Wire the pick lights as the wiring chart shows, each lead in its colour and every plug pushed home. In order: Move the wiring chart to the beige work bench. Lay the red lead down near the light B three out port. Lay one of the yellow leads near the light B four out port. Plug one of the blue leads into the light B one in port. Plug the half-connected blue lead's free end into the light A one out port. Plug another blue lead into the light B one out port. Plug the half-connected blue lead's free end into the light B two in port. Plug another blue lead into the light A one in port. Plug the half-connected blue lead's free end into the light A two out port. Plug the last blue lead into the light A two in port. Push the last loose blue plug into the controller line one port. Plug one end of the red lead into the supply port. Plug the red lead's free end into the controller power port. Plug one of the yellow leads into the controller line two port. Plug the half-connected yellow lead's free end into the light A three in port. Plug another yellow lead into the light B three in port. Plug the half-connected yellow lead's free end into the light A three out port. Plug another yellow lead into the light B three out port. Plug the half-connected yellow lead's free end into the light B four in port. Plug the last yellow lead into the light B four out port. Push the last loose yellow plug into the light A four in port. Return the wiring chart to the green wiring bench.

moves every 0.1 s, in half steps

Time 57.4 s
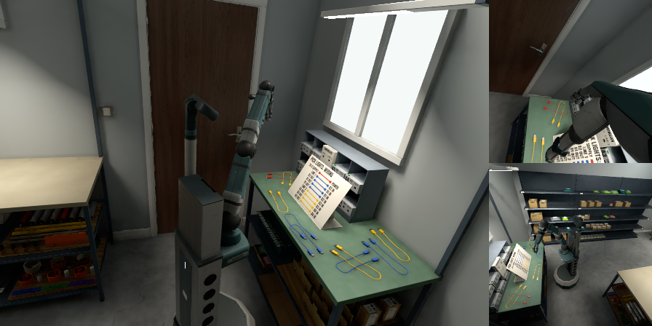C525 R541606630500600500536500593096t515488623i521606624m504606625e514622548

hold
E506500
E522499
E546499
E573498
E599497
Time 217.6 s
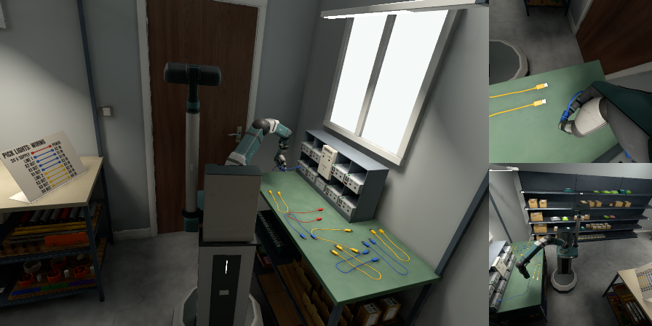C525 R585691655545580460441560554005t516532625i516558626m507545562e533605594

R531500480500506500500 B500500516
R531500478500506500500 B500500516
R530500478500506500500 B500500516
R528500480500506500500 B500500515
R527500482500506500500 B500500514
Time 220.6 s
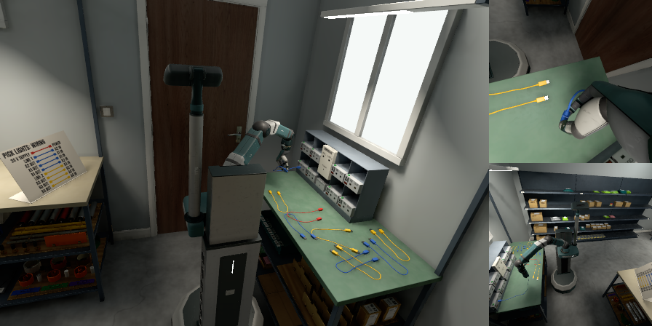C525 R589691652544580458442560555004t516532624i516558626m507545562e534608592

R495498517 B490500500
R494500521 B488500500
R492500525 B487500500
R491500527 B486500500
R491500529 B485500500
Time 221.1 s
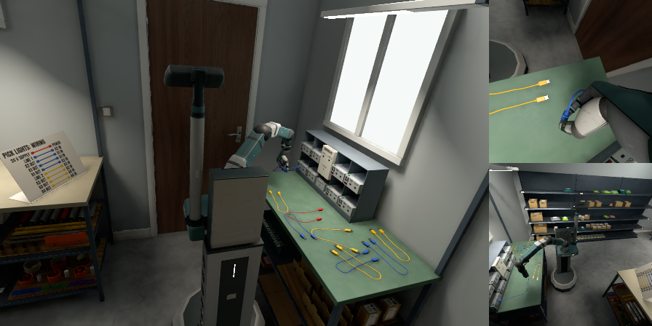C525 R589691652544580458442560555004t516532624i516558626m507545562e535612590

R491500529 B485500500
R491500529 B484500500
R491500529 B484500500
R491498527 B485500500
R492500525 B487500500
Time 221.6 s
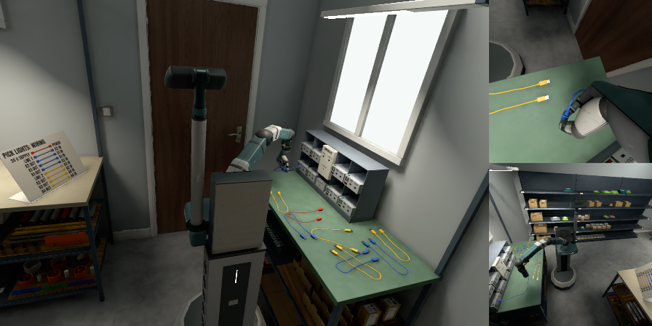C525 R589691652544580458442560555004t516532624i516558626m507545562e538618587

R492502525 B488500500
R494502521 B489500500
R495498517 B490500500
R495500513 B493500500
R496500509 B495500500
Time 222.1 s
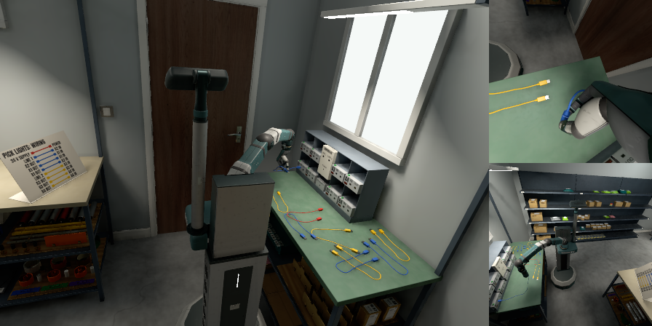C525 R589691652544580459442560555004t516532624i516558626m507545562e539623585

hold
R497500501
R497500503
B500500499
B500500498
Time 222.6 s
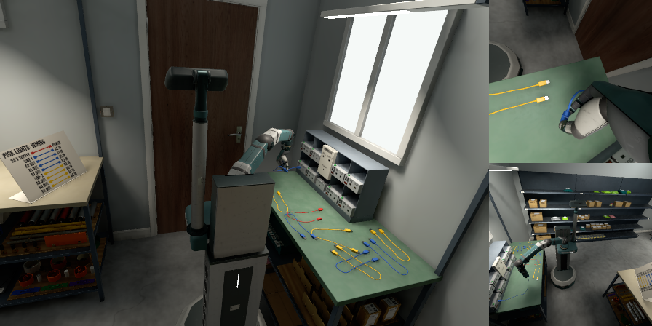C525 R589691652544580458442560555004t516532624i516558626m507545562e539623585

R497500501 B500500497
B500500496
R495500502 B500500495
R495498502 B500500495
R491498505500498500500 B500500495
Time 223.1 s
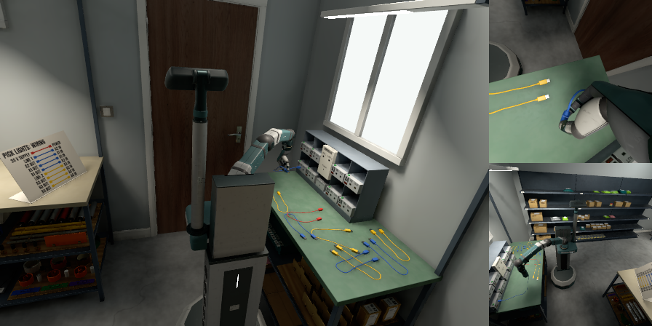C525 R590691652543580458443560556004t516532624i516558626m507545562e540623584

R489500506 B500500494
R489500506500498500500 B500500493
R489500507500498500500 B500500492
R487500506500496500500 B500500492
R485500507500496500500 B500500491
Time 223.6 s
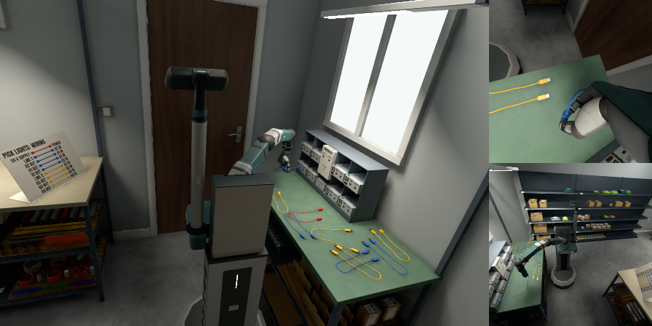C525 R591691651543580458443560556004t516532624i516558626m507545562e541623584

R482500508 B500500491
R481500510500496500500 B500500490
R481500512 B500500489
R480500510500496500500 B500500488
R480500510500496500500 B500500488
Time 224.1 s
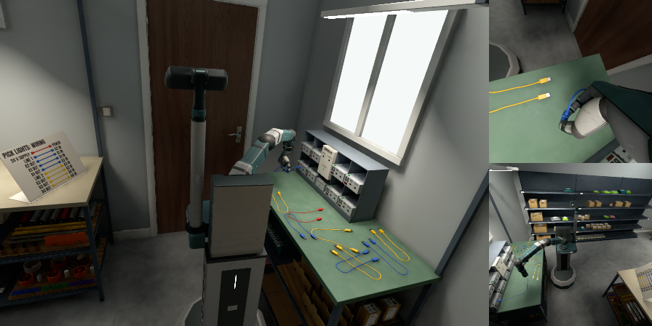C525 R591691651543580458444560556004t516532624i516558626m507545562e541622584

R477498514500496500500 B500500488
R474498515500494500500 B500500487
R473500513500494500500 B500500486
R473500513500496500500 B500500486
R473500515500496500500 B500500485
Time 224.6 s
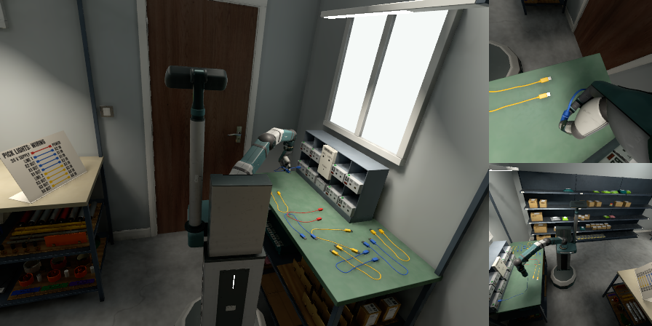C525 R592691650542580457444560557004t516532624i516558626m507545562e542621584

R471500517500494500500 B500500484
R471500518500494500500 B500500484
R469498517500494500500 B500500484
R467500519500494500500 B500500483
R465500519500494500500 B500500482
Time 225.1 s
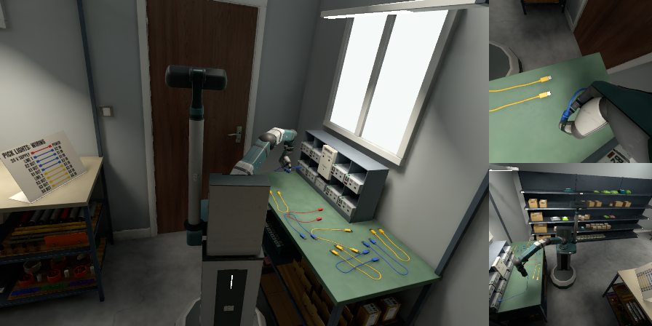C525 R593691650542580457444560557004t516532624i516558626m507545562e543621584

R466500518500494500500 B500500482
R466500520500492500500 B500500482
R464500520500492500500 B500500481
R462500521500492500500 B500500480
R463500521500494500500 B500500480
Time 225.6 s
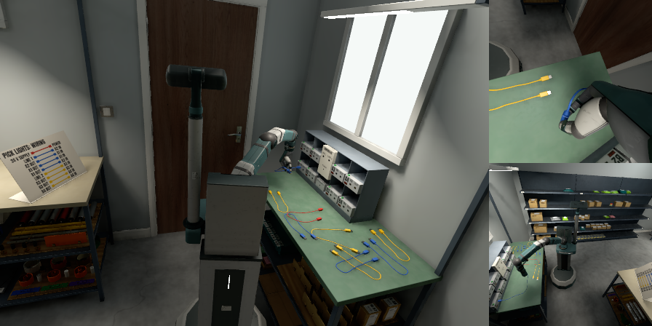C525 R594691649542580457444560557004t515532624i516558626m507545562e544620583

R461500523500494500500 B500500480
R459500524500492500500 B500500479
R458498522500492500500 B500500479
R458498523500492500500 B500500479
R457500524500492500500 B500500478
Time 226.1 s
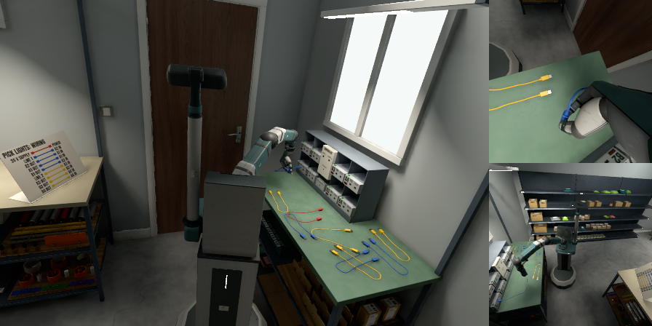C525 R594691649542580457445560558004t515532624i516558626m507545562e544619583

R457500524500492500500 B500500477
R457500525500490500500 B500500477
R456500526500490500500 B500500478
R452500529500492500500 B500500477
R453500527500492500500 B500500476
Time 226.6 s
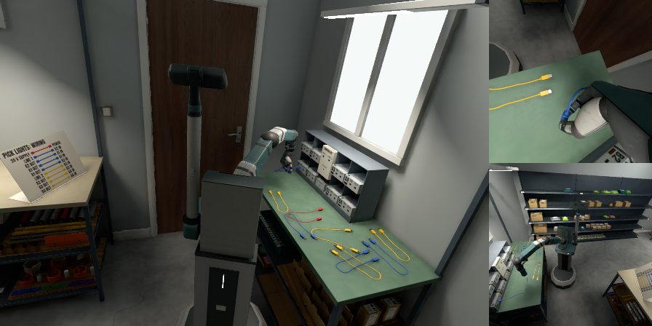C525 R595691649542580457445560558004t515532624i516558626m507545562e545618583

R455500526500490500500 B500500476
R454500527500490500500 B500500476
R452500528500490500500 B500500476
R451500527500490500500 B500500476
R451500528500492500500 B500500476
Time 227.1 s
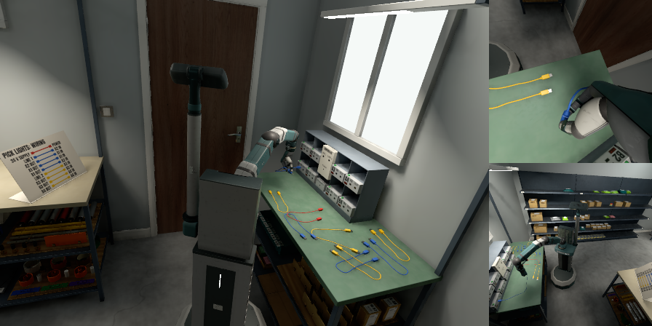C525 R595691648542580457445560558004t515532624i516558626m507545562e546617582

R452498529500492500500 B500500475
R452500528500490500500 B500500475
R452500527500490500500 B500500475
R449500529500490500500 B500500475
R449500530500490500500 B500500475
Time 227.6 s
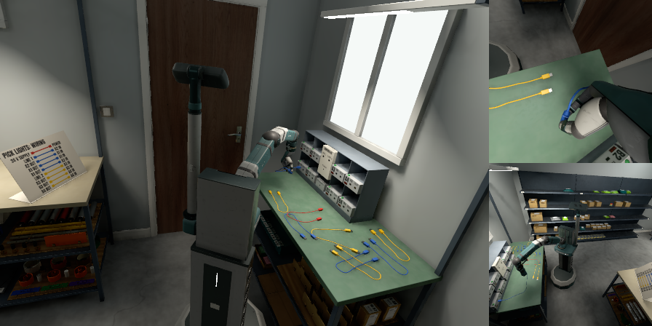C525 R596691648542580457445560558004t515532624i516558626m507545562e547617582

R450500531500490500500 B500500475
R450500530500490500500 B500500475
R450500529500490500500 B500500474
R450498530500490500500 B500500474
R448500529500490500500 B500500475
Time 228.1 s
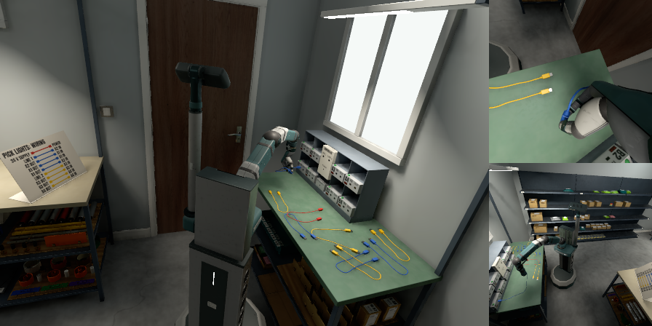C525 R596691648542580457445560558004t515532624i516558626m507545562e548617581

R447500531500490500500 B500500475
R447500530500490500500 B500500474
R450500530500490500500 B500500475
R451500529500490500500 B500500475
R449500529500490500500 B500500475
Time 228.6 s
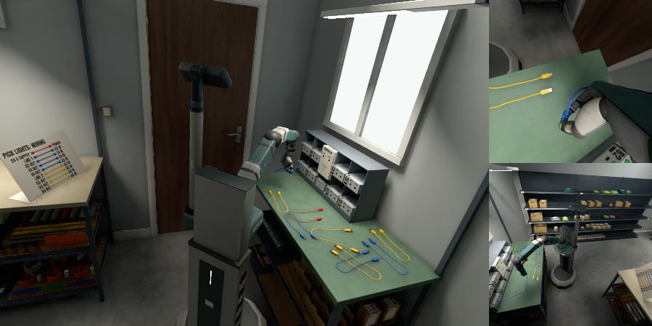C525 R596691648542580457445560558004t515532624i516558626m507545562e549616581

R450500530500490500500 B500500475
R450500531500490500500 B500500475
R450500530500492500500 B500500475
R450500529500490500500 B500500475
R449500528500490500500 B500500476
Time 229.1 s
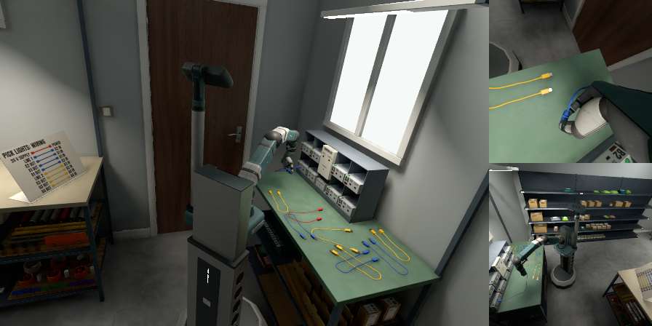C525 R596691648542580457445560558004t515532624i516558626m507545562e549616580

R450500529500490500500 B500500476
R450498530500490500500 B500500476
R452500528500490500500 B500500476
R454500528500492500500 B500500477
R453500527500492500500 B500500477
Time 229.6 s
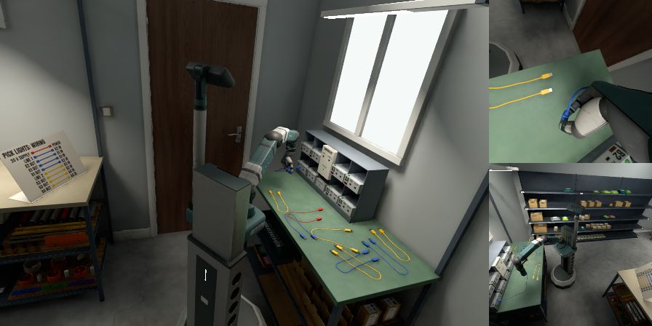C525 R596691648542580457445560558004t515532624i516558626m507545562e550617580

R454500528500490500500 B500500477
R453500527500490500500 B500500477
R454500525500492500500 B500500478
R454500526500492500500 B500500479
R455498527500490500500 B500500479
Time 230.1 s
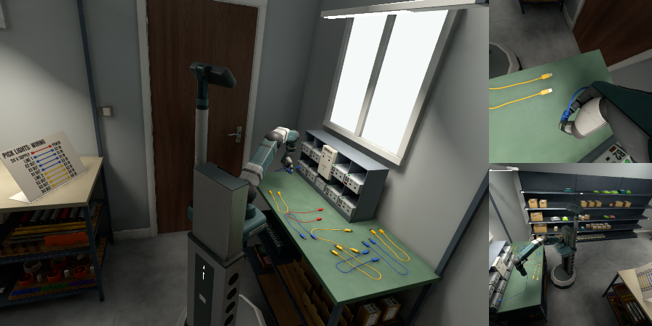C525 R595691648542580457445560558004t515532624i516558626m507545562e550617580

R457500526500492500500 B500500479
R459500526500492500500 B500500479
R459500523500492500500 B500500479
R460500524500492500500 B500500480
R457498525500492500500 B500500481
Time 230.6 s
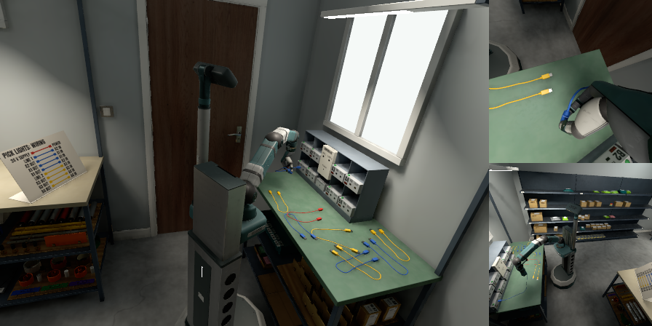C525 R595691648542580457445560558004t515532624i516558626m507545562e551618579

R459500524500492500500 B500500481
R461500523500492500500 B500500481
R462500522500492500500 B500500482
R463500523500492500500 B500500483
R464500522500492500500 B500500483
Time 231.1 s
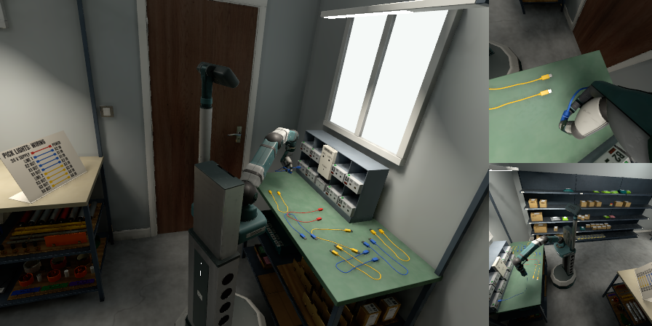C525 R595691649542580457445560558004t515532624i516558626m507545562e551618579

R464500519500494500500 B500500483
R466500518500494500500 B500500484
R466500519500494500500 B500500485
R469500519500494500500 B500500485
R469500519500494500500 B500500486
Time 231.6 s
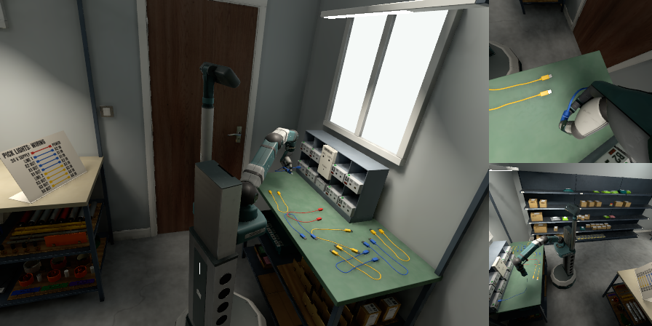C525 R594691649542580457445560558004t515532624i516558626m507545562e551619579

R469500517500494500500 B500500487
R471498515500494500500 B500500487
R474498515500494500500 B500500487
R475500514500496500500 B500500488
R474500516500496500500 B500500489
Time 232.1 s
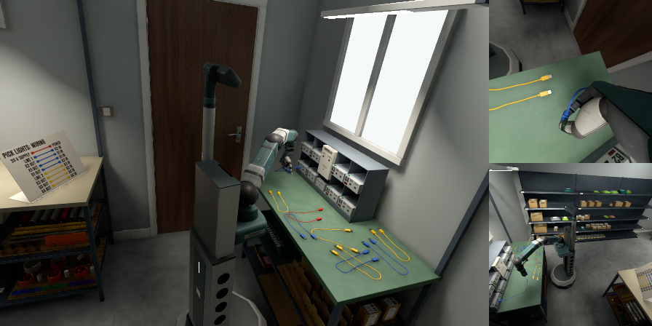C525 R594691649542580457445560557004t515532624i516558626m507545562e551619579

R475500514500494500500 B500500489
R478500511 B500500490
R478500512500496500500 B500500491
R478498512500496500500 B500500492
R481500511500496500500 B500500492
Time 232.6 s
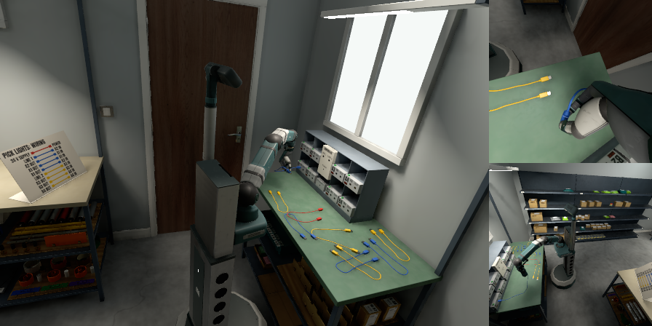C525 R593691650542580457444560557004t515532624i516558626m507545562e551620579

R485500509500496500500 B500500492
R485500509 B500500493
R485500509500498500500 B500500494
R486500508500496500500 B500500495
R489500507 B500500495
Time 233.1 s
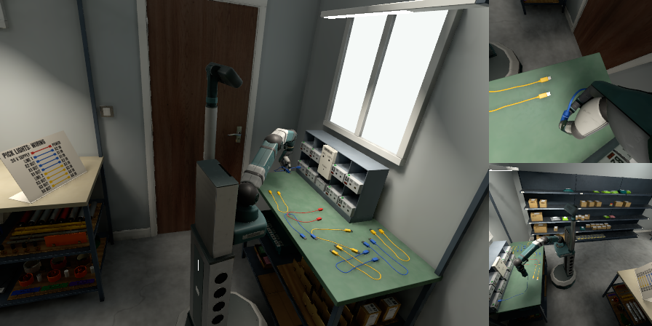C525 R592691650543580457444560557004t515532624i516558626m507545562e551620579

R490498505500498500500 B500500496
R490500505500498500500 B500500497
R491500504 B500500498
R493500503 B500500498
R495500504500498500500
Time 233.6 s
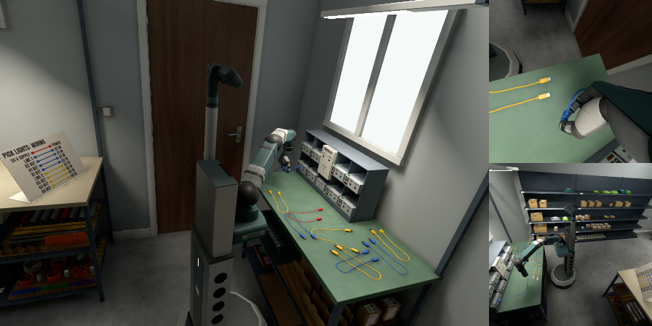C525 R591691651543580457444560557004t515532624i516558626m507545562e550620579

R490500506
R480500507500496500500 B502500500
R476498502 B505500500
R479500497 B508500500
R482500492 B510500500
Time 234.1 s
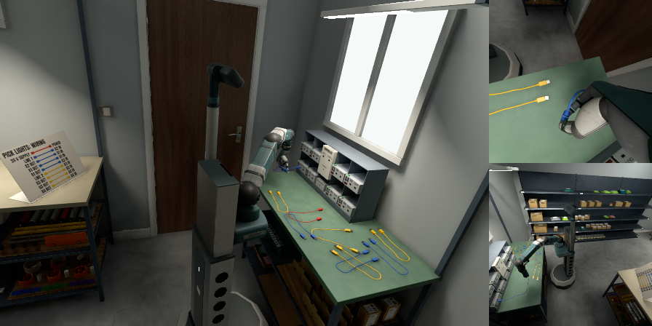C525 R589691652543580458442560555004t515532624i516558626m507545562e550618580

R478500489 B512500500
R477498488 B513500501
R478498489 B513500501
R483500490 B511500500
R486500492 B508500500
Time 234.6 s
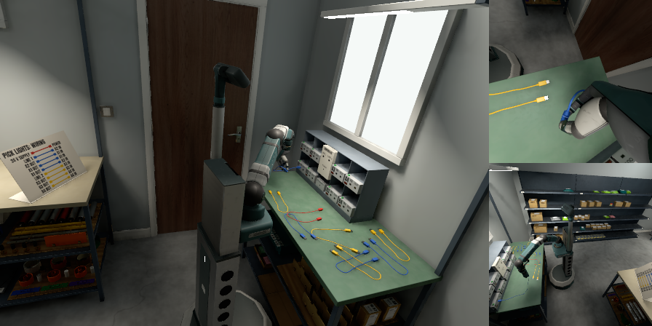C525 R589691652543580458442560555004t515532624i516558626m507545562e552613580

R491498495 B505500500
hold
R498500499
hold
hold
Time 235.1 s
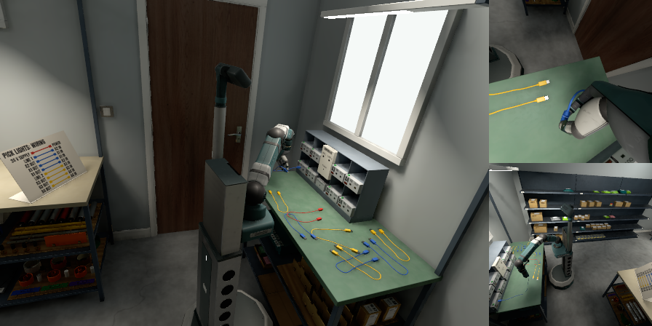C525 R589691652544580458442560555004t515532624i516558626m507545562e553612580

hold
R516490521521502492500t501509498i502488496
R532482544542502483500
R539474556555502477500t501510498i502487496
R544470563562502474500t501513496i503485495
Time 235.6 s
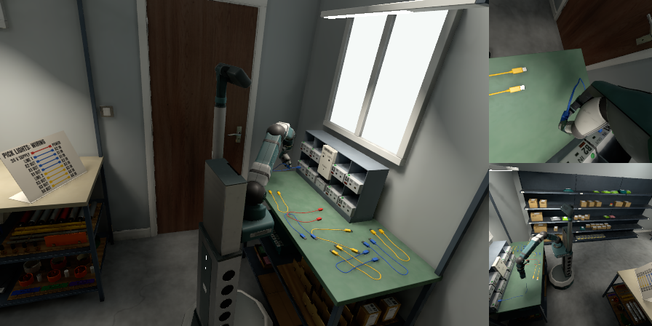C525 R596687663554583484451547573005t515532624i516558626m507545562e552606576

R549466566566504472500t501516495i503484494
R551464567567504470500t502518494i503482493
R549464566566502472500t502519494i503480492
R544466566560502473500t502521493i503478491
R541470564551500477500t503521493
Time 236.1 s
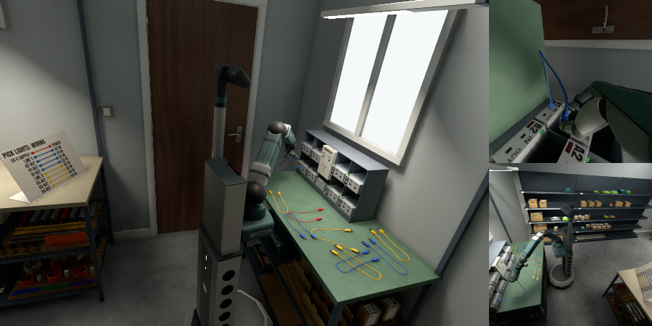C525 R610677683572564525460509591003t513533624i521556626m507545562e552601571

R539478563539500481500
R535484563526500488500t506521492i499479490
R530490560516500493500
R524494549508500495500t508521492
R519496539
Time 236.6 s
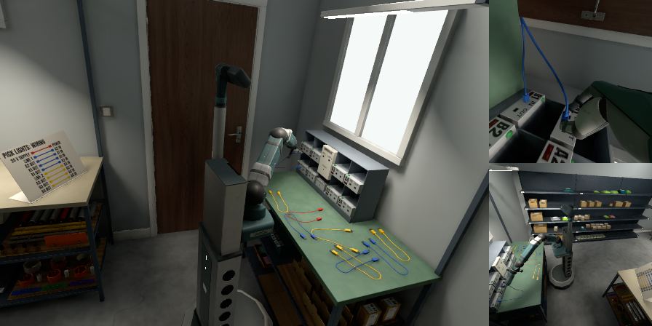C525 R618674698577553534461497592004t514532624i518557626m507545562e556611579

R511496525
R505498512
Rt504515496i501485494
R499500502t502510498i499490497
hold
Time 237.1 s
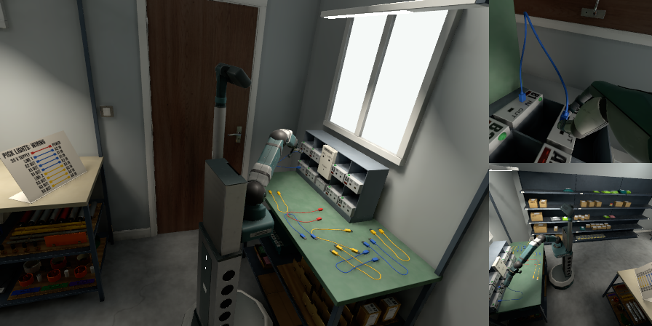C525 R619674701577553534461497592005t518531625i517557626m507545562e557615581

hold
Ri502490497
hold
hold
hold
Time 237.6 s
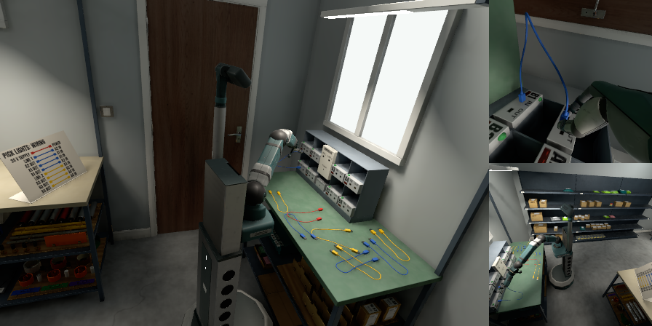C525 R619674701577553535461497592005t518531625i516557626m507545562e557615581

hold
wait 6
R511498504499498495500t500511497i501490496
R523500512496498491500
R526500515496498491500
R521500512496498491500t500512496i502489496
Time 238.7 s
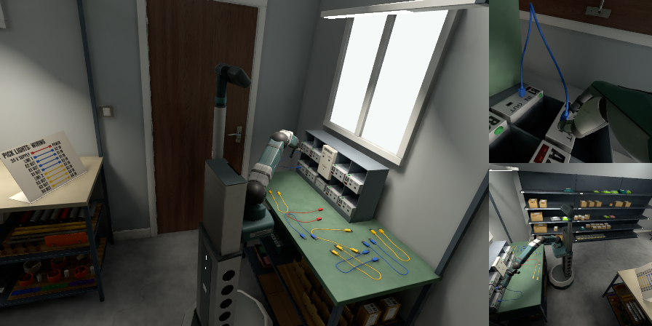C525 R623674703580550535460501591005t517532625i516557626m507545562e559618583

R514498508497498493500t500511497i501490497
R507498504498498496500
R503500502
Ri502489496
hold
